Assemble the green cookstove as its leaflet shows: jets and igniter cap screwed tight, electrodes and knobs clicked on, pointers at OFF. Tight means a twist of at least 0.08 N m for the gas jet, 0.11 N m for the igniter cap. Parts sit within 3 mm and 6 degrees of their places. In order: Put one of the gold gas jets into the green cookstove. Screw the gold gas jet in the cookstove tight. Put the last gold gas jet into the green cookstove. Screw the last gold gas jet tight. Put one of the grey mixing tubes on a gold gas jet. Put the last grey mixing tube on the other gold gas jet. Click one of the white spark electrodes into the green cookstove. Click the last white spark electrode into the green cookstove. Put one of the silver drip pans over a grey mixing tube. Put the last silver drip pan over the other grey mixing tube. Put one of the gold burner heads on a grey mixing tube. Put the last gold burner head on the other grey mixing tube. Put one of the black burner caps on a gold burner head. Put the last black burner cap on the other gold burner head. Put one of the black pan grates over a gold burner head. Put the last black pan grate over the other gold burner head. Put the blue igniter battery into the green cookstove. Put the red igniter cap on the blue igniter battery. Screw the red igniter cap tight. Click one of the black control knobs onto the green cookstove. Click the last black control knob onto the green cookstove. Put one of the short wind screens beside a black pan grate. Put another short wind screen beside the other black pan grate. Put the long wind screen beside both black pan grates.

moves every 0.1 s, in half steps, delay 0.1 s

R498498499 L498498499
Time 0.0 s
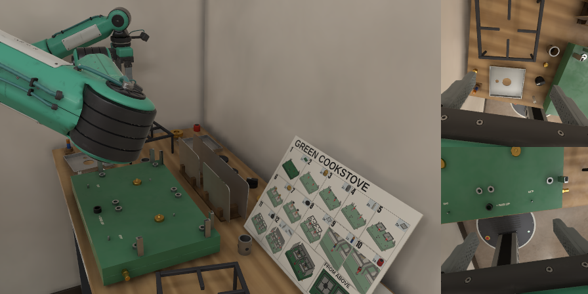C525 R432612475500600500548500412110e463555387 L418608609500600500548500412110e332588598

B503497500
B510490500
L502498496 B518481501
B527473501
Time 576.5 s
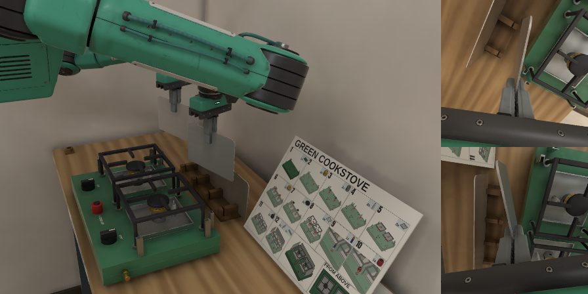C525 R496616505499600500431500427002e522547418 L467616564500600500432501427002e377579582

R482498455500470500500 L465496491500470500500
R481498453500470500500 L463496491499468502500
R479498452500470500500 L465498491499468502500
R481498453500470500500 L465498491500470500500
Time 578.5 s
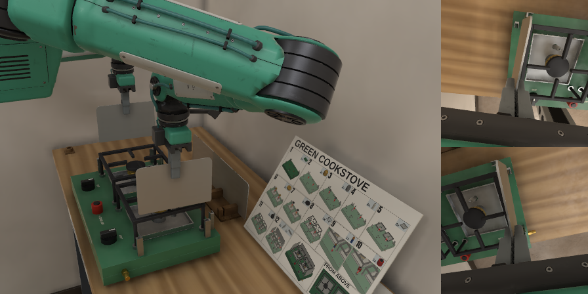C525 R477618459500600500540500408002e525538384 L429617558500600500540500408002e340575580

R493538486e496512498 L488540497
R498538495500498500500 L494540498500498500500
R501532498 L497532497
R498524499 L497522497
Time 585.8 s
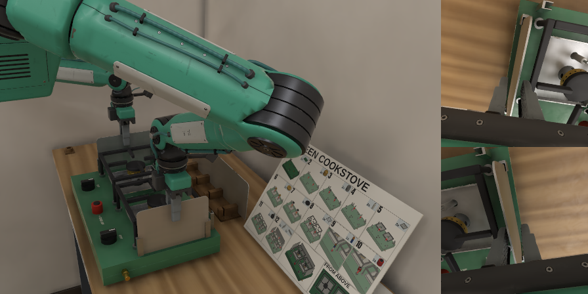C525 R476643457500600500544500410020e521551385 L427643558500600500544500410020e336580573

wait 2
R499486497 L499480497
R499470497 L499458497
R501458498 L499440497
R501450498 L503432499500502500510
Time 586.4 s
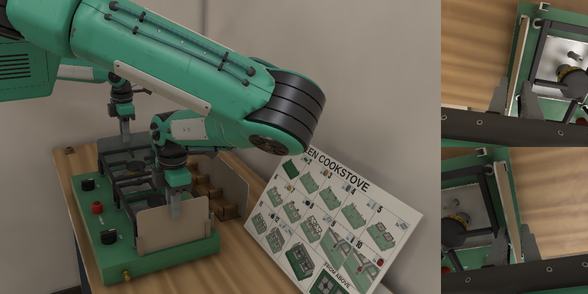C525 R476640457500600500544500410020e522549385 L427638558500600500544500410020e336579574

R503444499 L516440498500510500500
R503444499500498500540 L534456497500518500500
R509456495500492500540 L546474498500526500500
R514472493500484500540 L554486497500532500500
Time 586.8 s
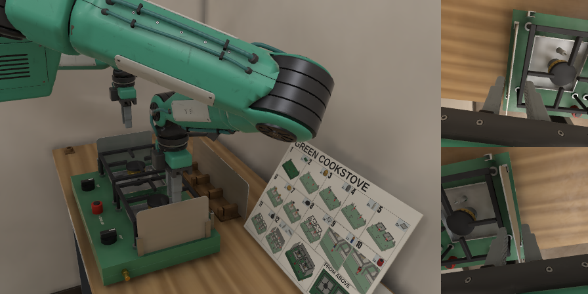C525 R477629457500600500545500410032e524543383 L431626558500600500537500407030e340578578

R517482492500480500527 L558492496500534500500
R517486492500478500500 L560494497500534500500
R518488493500478500500 L560496497501534498500
R521490492500478500500 L559496495501534498500
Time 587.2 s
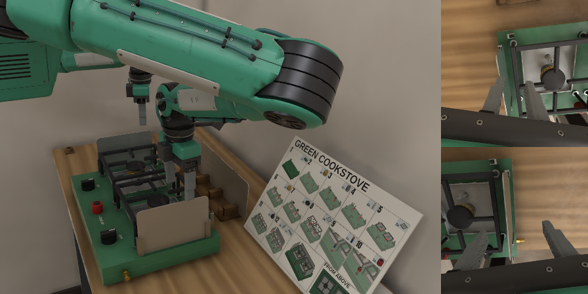C525 R480624456500600500557500418080e525538381 L444624557500600500513500401030e354581579

R522490490500476500500 L555496493500534500500
R521490492500476500500 L551498491500534500500
R522490494500478500500 L552500490501534498500
R519492495500478500500 L553500488501532498500
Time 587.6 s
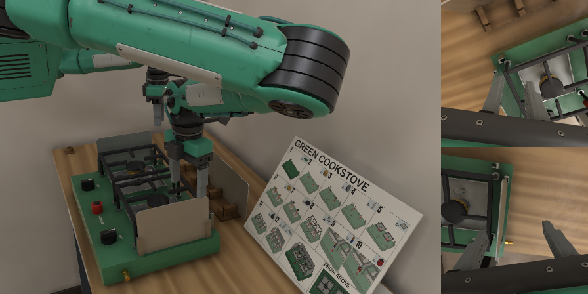C525 R486622454500600500571500429080e525533378 L457624556500600500486500401030e368582580

R519492495500476500500 L551502487500532500500
R519494495500476500500 L551502487500534500500
R519496495500478500500e503480497 L550502489500534500500
R520498493500478500500 L551502491500534500500
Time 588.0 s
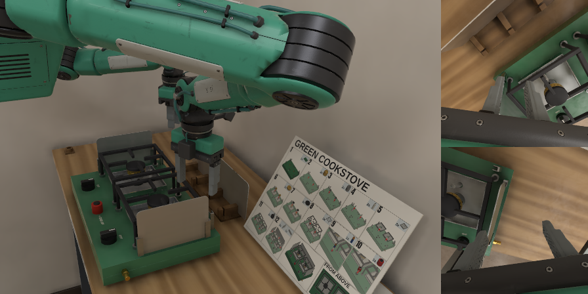C525 R490621453500600500582500443080e526529376 L469625554500600500461500408030e380582579

R522498494500478500500 L553502492501534498500
R521498496500478500500 L553502492501532498500
R519498495500478500500 L551502491500532500500
R519498495501476498500 L551502491500534500500
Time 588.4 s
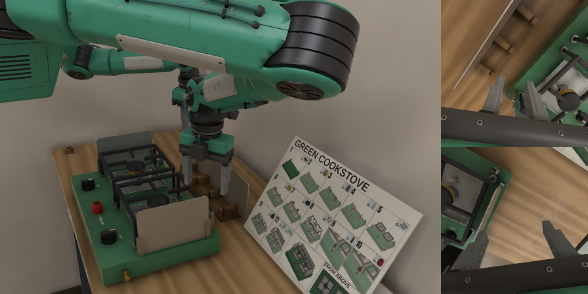C525 R496620453499600500591500458080e526526374 L481626552500600500439500421030e392581578

R521498496501476498500 L552502490501534498500
R521498496500478500500 L553502488499534497500
R519498495500478500500 L550502489499534497500
R518496494500478500500 L545504491500532500500
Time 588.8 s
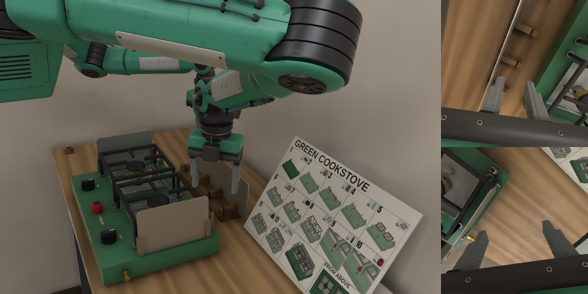C525 R501620452500600500597500475080e526523373 L493626550500600500421500439030e403578575

R515496496500480500500 L535516493500524500500
R514496497500484500500 L522528494501514498500
R509496499500488500500 L508532497501506498500
R504496500500492500500 L498528499
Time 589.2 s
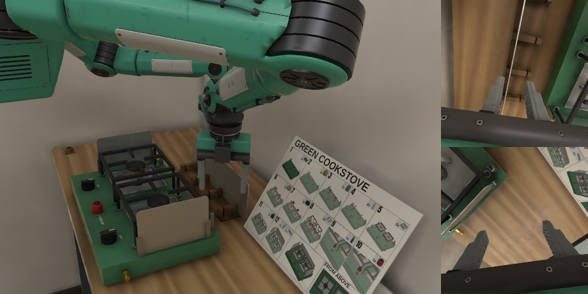C525 R505620451499600500599501490080e526521371 L502630548500600500411500455030e411577572

R502498501 L496516500
hold
hold
R498498499
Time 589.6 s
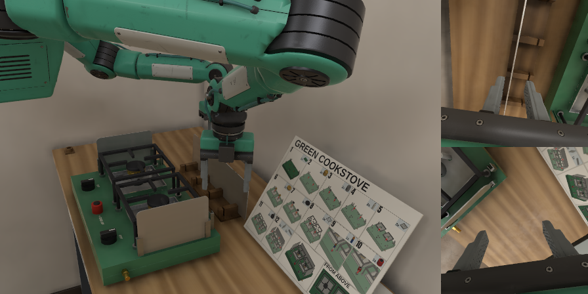C525 R506620451499600500600501493080e526521371 L502635548500600500410500456030e411578571

hold
L497498501
R496498500 L497498503
R495498502
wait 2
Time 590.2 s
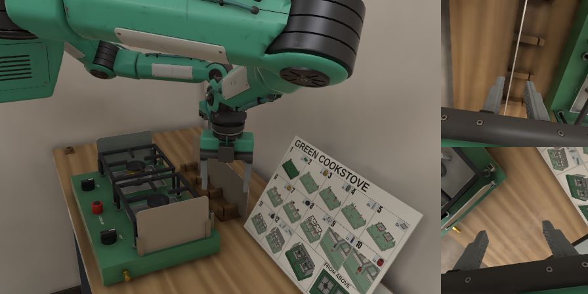C525 R506620451499600500600501493080e526521371 L502635549500600500410500456030e411578571

hold
L496506498
L496514498
L496520498
L496526498
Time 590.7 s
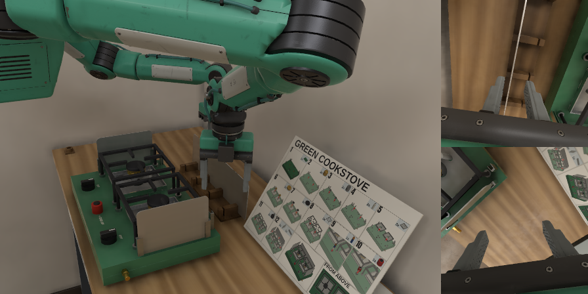C525 R506620451499600500600501493080e526521371 L502636549500600500410500456030e411578571

L498530499
L498532499
L498532499
L496534498
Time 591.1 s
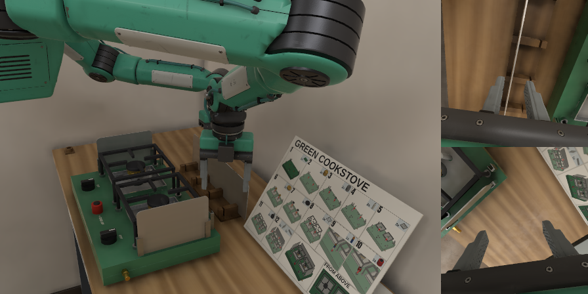C525 R506620451499600500600501493080e526521371 L502643548500600500410500456030e410580569

L498534499
L498534499
L497528501
L496522500
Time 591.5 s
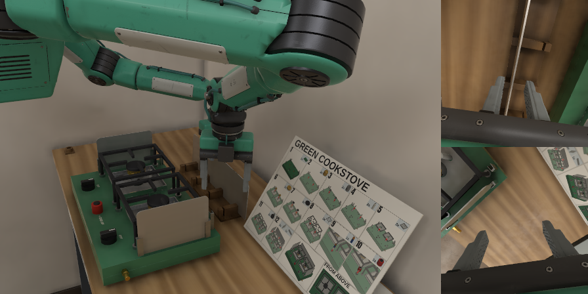C525 R506620451499600500600501493080e526521371 L502651548500600500410500456030e411582566

L498516499
L498512499
hold
hold
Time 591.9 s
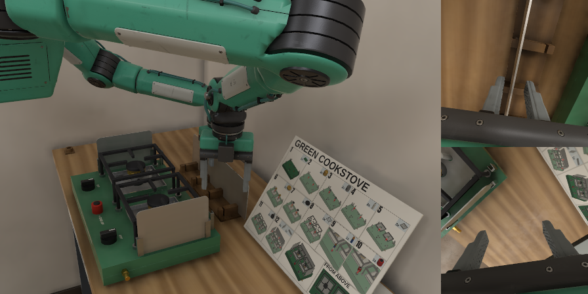C525 R506620451499600500600501493080e526521371 L502655548500600500410500456030e411583565

hold
hold
L498498499500502500470
hold
L498498499500500500500
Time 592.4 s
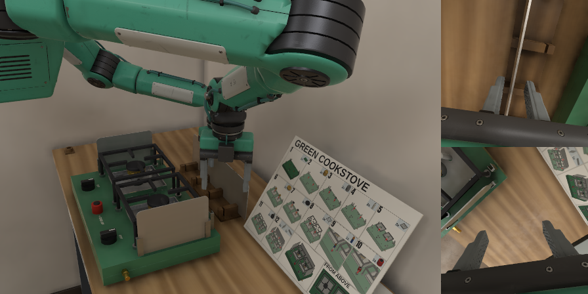C525 R506620451499600500600501493080e526521371 L502656548500600500410500456025e411583565

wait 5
L498498499
hold
hold
L499484497
